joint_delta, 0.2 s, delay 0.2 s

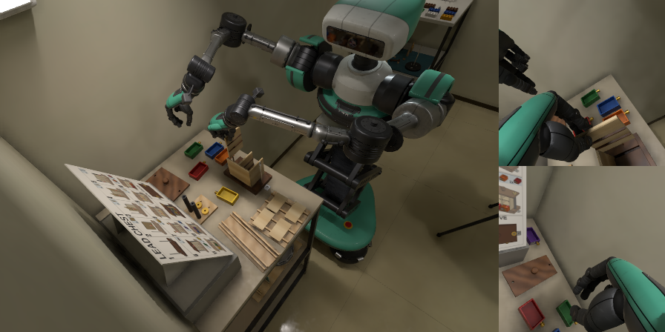R joints 149 61 -123 102 -105 96 -91, 535 -381 1064, 0 -1 -100, 54 -84 1, 15, tips 15 32 124, 23 62 126, 7 62 125, -10 40 66, -21 39 59. L joints 112 -7 -88 65 110 -57 -13, 455 -262 1004, -5 -5 -100, -11 99 -4, 1, tips 15 -38 125, 24 -53 126, 6 -54 125, -10 -43 56, -22 -42 51. Torso joints 192. Base. Camera 862 297 1672, -41 -48 -78, -67 74 -9

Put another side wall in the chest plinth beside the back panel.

R500500500500500500500501t500500500i500500500r500500500l500500500 L472505486515478523502499t503483494i497511496m500506497r500500500l500500500 B500500500
